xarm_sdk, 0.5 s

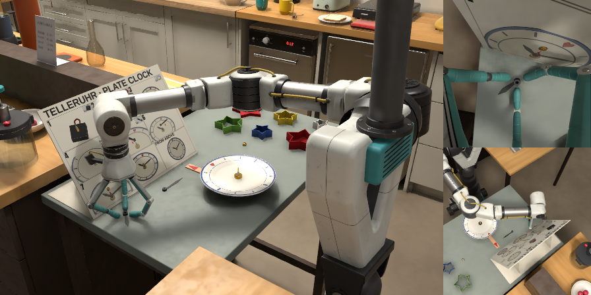R 567 153 -20, 0 0 -100, -17 -99 0, 27, tips 0 -20 167, 17 10 167, -17 10 167. Camera -254 684 728, 59 -64 -49, -74 -67 -1
arm.set_servo_cartesian([567.3, 153.1, -19.8, 180.0, 0.0, -9.6])
arm.set_gripper_position(129)
arm.move_thumb(0.0, -19.7, 167.5)
arm.move_index(16.8, 9.8, 167.3)
arm.move_middle(-17.3, 9.7, 167.3)

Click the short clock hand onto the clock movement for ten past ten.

arm.set_servo_cartesian([567.1, 153.1, -23.7, 180.0, 0.0, -9.6])
arm.set_gripper_position(83)
arm.move_thumb(0.0, -15.0, 167.6)
arm.move_index(12.8, 7.8, 167.3)
arm.move_middle(-13.3, 7.7, 167.3)
